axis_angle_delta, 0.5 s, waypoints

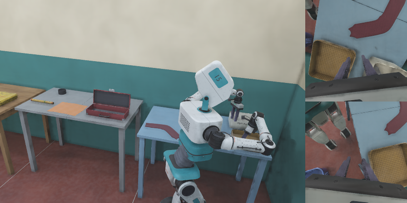R 437 -2 944, -16 23 -96, 75 66 3, 46. L 569 314 962, 0 0 -100, 0 100 0, 45. Base. Camera -644 -1238 1895, 24 88 -40, 97 -24 5

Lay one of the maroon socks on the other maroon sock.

right position: -0.8 6.2 1.8; rotation: -0.77 -0.44 -0.46 17.9
left position: 0.0 0.0 0.0; rotation: -1.00 -0.02 0.04 0.1; gripper: 4.4
base: 0.0 0.0 0.0
